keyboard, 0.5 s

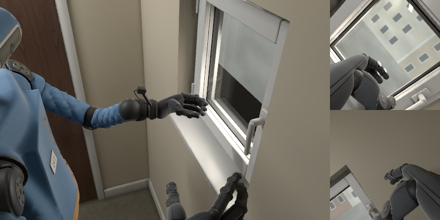R 66 409 337, 23 10 97, 93 -30 -19, 96, tips 17 -13 122, 29 106 124, 6 107 125, -18 107 121. L 106 545 751, 86 4 -51, -51 -3 -86, 41, tips 17 -18 123, 26 -75 124, 6 -76 124, -15 -76 121. Camera 2060, 0 59 81, 100 0 0

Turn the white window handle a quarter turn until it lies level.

L> d78 f35 s67 q4 l3
